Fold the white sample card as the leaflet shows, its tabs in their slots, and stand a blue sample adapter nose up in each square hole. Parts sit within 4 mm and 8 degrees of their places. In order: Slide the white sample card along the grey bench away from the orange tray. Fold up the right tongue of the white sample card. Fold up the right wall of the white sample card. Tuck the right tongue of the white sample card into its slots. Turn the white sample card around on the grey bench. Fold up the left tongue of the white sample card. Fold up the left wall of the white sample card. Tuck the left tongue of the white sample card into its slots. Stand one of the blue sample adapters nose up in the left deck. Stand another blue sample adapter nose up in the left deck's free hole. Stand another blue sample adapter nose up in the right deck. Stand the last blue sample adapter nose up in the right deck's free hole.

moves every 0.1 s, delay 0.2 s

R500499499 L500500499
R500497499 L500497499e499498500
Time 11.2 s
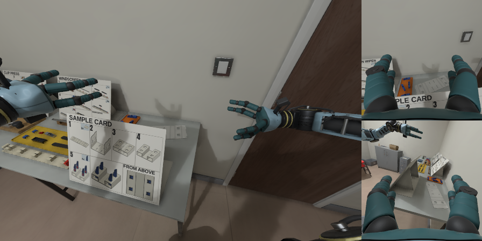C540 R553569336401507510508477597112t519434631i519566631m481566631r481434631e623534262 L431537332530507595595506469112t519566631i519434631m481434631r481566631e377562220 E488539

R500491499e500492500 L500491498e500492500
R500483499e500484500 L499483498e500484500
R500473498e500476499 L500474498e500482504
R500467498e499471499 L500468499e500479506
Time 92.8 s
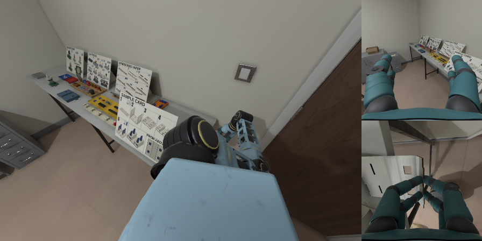C544 R568659374486599510582517445000t519496627i519508630m481508631r481495629e563601294 L399535214452507587588506548112t519566631i519434631m481434631r481566631e466562110 E420544

R491498507478500467500
R491500507477500467500
R491501506477500467500t500521487i500460465m500458462r500536471
R491502506478500469500
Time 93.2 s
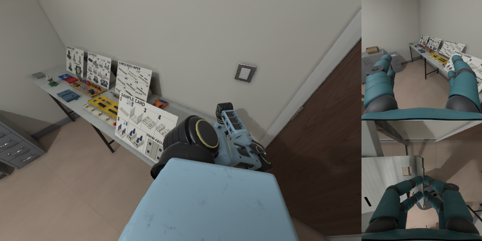C544 R567659375517598489581480445000t519496627i519508630m481508631r481496629e563598308 L399535214452507587588506548112t519566631i519434631m481434631r481566631e466562109 E420544

R494500505484500477500
R497499503492500488500t500520488
R501498499504500506500
R505498495514500521500
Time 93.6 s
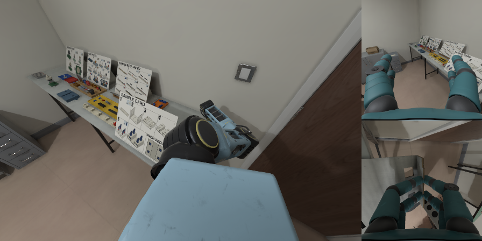C545 R565659376546583469569445453000t519496627i519508630m481508631r481496629e558595321 L399535214452507587588506548112t519566631i519434631m481434631r481566631e466562109 E420544

R508497493520500531500
R511497493524500536500i500460464r500535472
R511498493525500537500
R512499494526500538500e502513444
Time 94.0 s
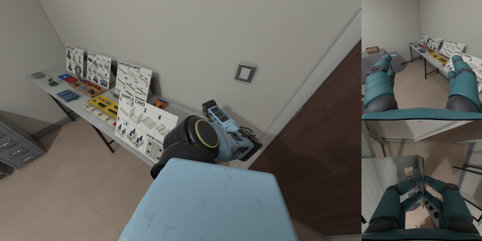C544 R566659375527595482579467447000t519496627i519508630m481508631r481496629e564596309 L399535214452507587588506548112t519566631i519434631m481434631r481566631e466562109 E420544

R511501494526500538500e495516451
R511502494526500536500e490517461
R508502495519501526500t500519489m500458461r500535473
R505501497512501515500
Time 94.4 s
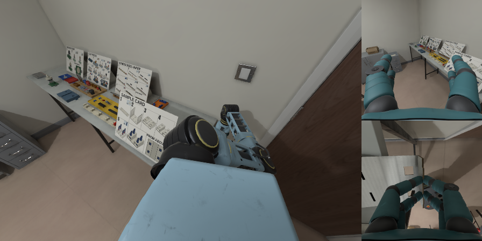C544 R568659374482598511581522446000t519496627i519508630m481508631r481496629e564600293 L399535214452507587588506548112t519566631i519434631m481434631r481566631e466562109 E420544

hold
hold
hold
hold
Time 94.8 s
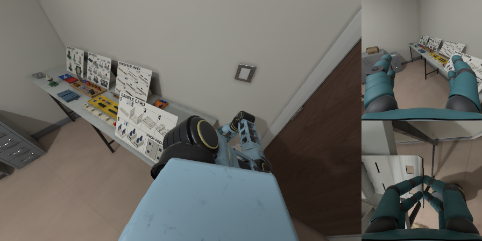C544 R569659374469593521577537448000t519496627i519508630m481508631r481496629e562602290 L399535214452507587588506548112t519566631i519434631m481434631r481566631e466562109 E420544

Rt500515493i500467475m500465473r500528482
Rt500505498i500487494m500486493r500510495
Rt500499500i500501500m500501500r500499500
Rt500497500i500503500m500503500r500497500
Rt500495500i500505500m500504500r500495500
